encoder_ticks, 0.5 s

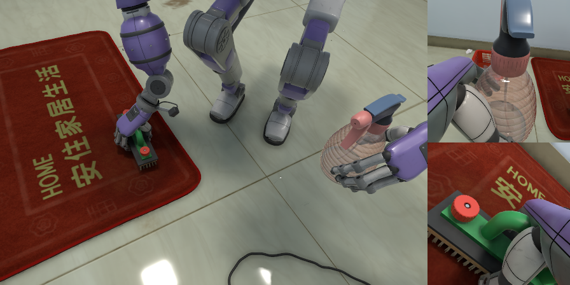R joints 49 30 -79 56 -33 -47 138, 308 -277 21, -6 -1 -100, 84 -54 -5, 46, tips 18 10 124, 21 71 125, 5 71 124, -12 69 122. L joints 75 91 -90 118 21 13 75, 359 249 366, -18 -58 -79, -96 27 2, 81, tips 16 -1 124, 21 -96 125, 4 -97 125, -12 -90 122. Torso joints 4. Base. Camera 761 122 775, -59 -20 -78, -42 90 9
2605,2392,1152,2683,1674,1509,3619,46,18,10,124,21,71,125,5,71,124,-12,69,122,2905,3084,1021,3389,2293,2198,2898,81,16,-1,124,21,-96,125,4,-97,125,-12,-90,122,4,0,0,2048

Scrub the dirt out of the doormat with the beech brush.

2625,2336,1168,2643,1692,1508,3577,31,19,56,112,20,48,118,5,60,121,-12,64,120,2905,3085,1022,3390,2290,2197,2901,66,17,-45,117,20,-65,125,4,-82,124,-12,-86,122,4,0,0,2048
